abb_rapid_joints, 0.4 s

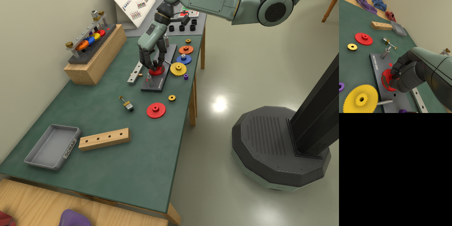R joints 2 23 83 28 -78 -44, 694 90 873, 3 4 -100, 72 69 5, 15, tips 19 38 149, 30 73 150, 8 72 150, -14 51 68. Torso joints 680. Base. Camera 450 665 1310, 24 -58 -78, -97 -20 -15
MoveAbsJ [1.9,23.2,83.3,28.0,-78.2,-44.3], vmax, fine, tool0;
g_MoveTo 14.9;
Set_thumb [18.9,38.5,148.9];
Set_index [30.4,72.8,149.8];
Set_middle [7.6,72.2,149.5];
Set_ring [-13.7,51.3,67.7];
Set_torso [680.0];
Set_base [0.0,0.0,0.0];

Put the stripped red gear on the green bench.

MoveAbsJ [1.9,23.2,83.8,28.0,-78.5,-44.1], vmax, fine, tool0;
g_MoveTo 0.1;
Set_thumb [19.5,47.5,146.7];
Set_index [29.7,69.0,148.6];
Set_middle [7.5,69.8,148.6];
Set_ring [-13.6,50.7,68.1];
